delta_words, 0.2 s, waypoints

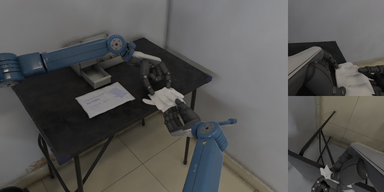R 159 683 766, -33 -17 93, -11 98 14, 0, tips 20 56 177, 30 74 179, 6 74 178, -17 70 172, -39 73 155. L 82 665 858, 36 77 -53, -78 -6 -62, 44, tips 22 -21 176, 30 -111 178, 9 -62 105, -14 -57 94, -31 -56 85. Camera 683, 1 64 77, 100 -2 0

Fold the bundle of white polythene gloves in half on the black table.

R right 0 tipaway 1t505533486i498481493m501493497r500500500l500501500 L down 3 tipright 1 open 1t500500500i500500500m500500500r500500500l500500500
